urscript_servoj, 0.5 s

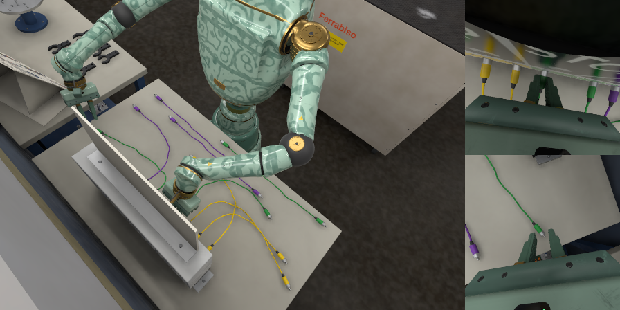R joints 49 37 -44 71 97 -86 -42, 566 -263 77, 20 39 -90, 98 -15 15, 25. L joints 75 38 -93 81 77 -69 72, 591 239 83, 40 0 -92, 1 -100 0, 12. Torso joints 423. Base. Camera 721 508 982, -41 -28 -87, -68 73 9
servoj([0.8566, 0.6512, -0.7699, 1.2347, 1.6904, -1.5072, -0.7266]) # right
rq_move(198) # right
servoj([1.3116, 0.6685, -1.6169, 1.4149, 1.3374, -1.1964, 1.2621]) # left
rq_move(226) # left
set_torso([0.423])
set_base([0.000, 0.000, 0.0000])

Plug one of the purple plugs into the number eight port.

servoj([0.8561, 0.6518, -0.7698, 1.2357, 1.6904, -1.5070, -0.7264]) # right
servoj([1.3166, 0.6746, -1.6169, 1.4306, 1.3416, -1.2069, 1.2717]) # left
rq_move(198) # left
set_base([0.000, 0.000, -0.0001])
